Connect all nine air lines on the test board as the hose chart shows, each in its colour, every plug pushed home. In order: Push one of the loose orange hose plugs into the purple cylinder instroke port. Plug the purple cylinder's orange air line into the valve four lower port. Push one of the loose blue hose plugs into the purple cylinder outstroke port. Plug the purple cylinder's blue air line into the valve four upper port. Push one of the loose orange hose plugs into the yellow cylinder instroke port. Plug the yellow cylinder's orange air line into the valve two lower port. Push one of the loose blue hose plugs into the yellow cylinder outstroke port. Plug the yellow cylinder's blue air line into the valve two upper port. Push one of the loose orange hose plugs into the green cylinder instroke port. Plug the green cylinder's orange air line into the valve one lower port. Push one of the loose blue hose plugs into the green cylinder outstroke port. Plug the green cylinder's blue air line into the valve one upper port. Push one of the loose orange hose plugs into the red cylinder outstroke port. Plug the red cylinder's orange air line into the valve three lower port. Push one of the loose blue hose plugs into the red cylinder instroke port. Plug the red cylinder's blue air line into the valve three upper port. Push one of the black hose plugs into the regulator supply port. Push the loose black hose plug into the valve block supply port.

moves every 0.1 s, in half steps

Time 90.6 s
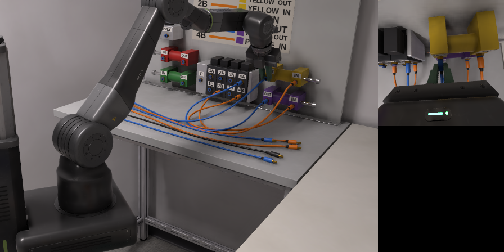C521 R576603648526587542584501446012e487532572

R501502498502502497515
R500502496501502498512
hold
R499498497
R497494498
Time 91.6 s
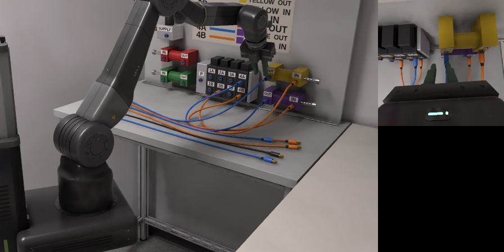C521 R568597646525586544587500451024e480526567

R402482517500478500500
R398492524500476500500
R400498525500476500500
R400502527502478501500
R400502532501478503500
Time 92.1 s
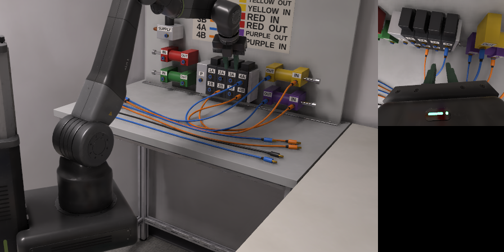C521 R541595653515586548595500470024e468519562

R399504534499476502500
R400506536500476500500
R400510536500476500500
R401514535500476500500
R404518534502476501500
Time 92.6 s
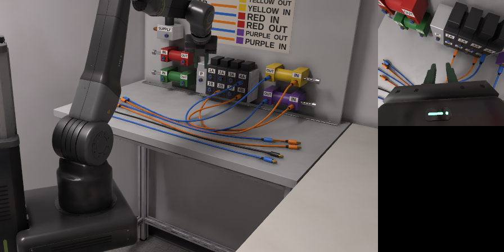C521 R514598663504587550600500492024e459517563

R404518534502476501500
R404518534500476500500
R404516534500478500500
R404514534499478502500
R404512534501476503500
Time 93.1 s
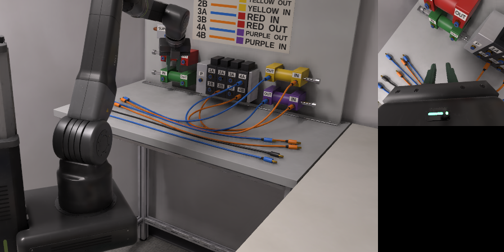C521 R488603673493587549599500513024e452518567

R403514536502476501500
R403516536500476500500
R402520537500476500500
R403522538502476501500
R405522539502476501500
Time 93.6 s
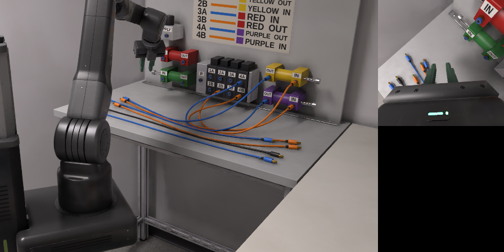C521 R461608684482586547594500535024e445521574

R408524539500478500500
R413524535500480500500
R422524531502482501500
R445522523502486501500
R468518516500492500500
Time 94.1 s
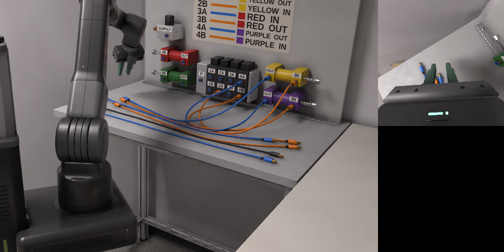C521 R440615693474587543586500551024e439526584

R487508506
R497502501
R501498498
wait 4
R501498498
hold
R501500498
hold
